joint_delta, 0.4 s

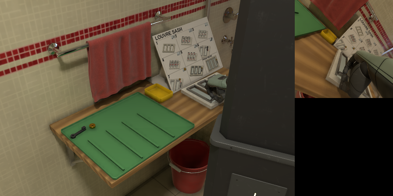R joints -18 -9 117 23 -63 -43, 490 224 31, 27 7 -96, 54 82 21, 0, tips 21 45 128, 25 68 130, 8 54 76, -14 51 68. Torso joints 641. Base. Camera -752 53 832, 77 32 -55, 38 -93 0

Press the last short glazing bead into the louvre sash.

R546534458576433509500t501504498i500496498m500500500r500500500 B500500500
